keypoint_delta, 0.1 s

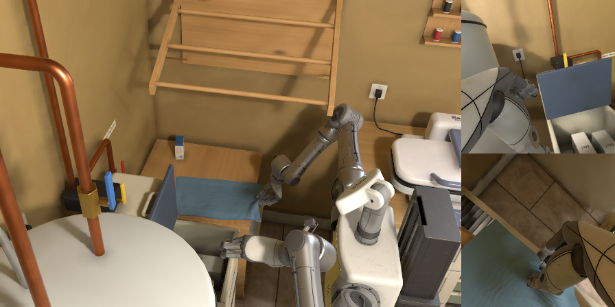R 192 1577 1639, -74 67 6, 67 74 -5, 3, tips 16 38 136, 26 57 136, 7 56 137, -11 51 132. L 80 1040 872, -27 85 45, 95 32 -3, 104, tips 9 10 133, 25 -112 135, 6 -113 135, -11 -113 131. Camera 1595, 2 63 78, 100 -4 0

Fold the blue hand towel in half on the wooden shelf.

R497491500504504500498497500t502518494i498493497m499492496r500500500 L500500500500500500500500500
